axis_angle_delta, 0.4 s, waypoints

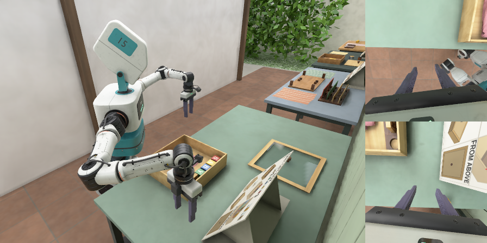R 362 -564 132, 0 1 -100, 64 -77 -1, 65. L 425 231 136, 0 0 -100, -56 -83 1, 60. Base. Camera 352 -1090 801, 2 88 -48, 100 -4 -3

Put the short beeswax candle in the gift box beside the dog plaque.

right position: 0.4 -8.0 -0.6; rotation: -0.20 -0.20 0.96 1.5; gripper: 6.2
left position: 0.0 0.0 0.0; rotation: -0.14 -0.09 -0.99 0.9
base: 0.0 0.0 0.0
